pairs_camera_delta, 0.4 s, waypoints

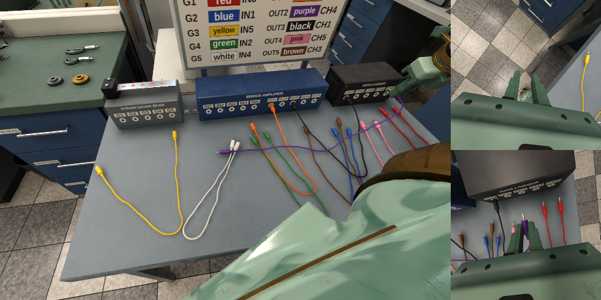R 508 -169 571, -6 30 95, 99 -12 10, 12. L -480 139 295, -19 34 92, 82 -46 35, 23. Base. Head -35 53. Camera 473, 0 -60 -80

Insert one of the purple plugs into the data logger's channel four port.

R: position x=+31 y=+7 z=+61 rotation rx=+0.2 ry=+0.6 rz=-0.3 grip=-12 | L: position x=+0 y=+0 z=+0 | base forward=+0 left=+0 turn_left=+0.0
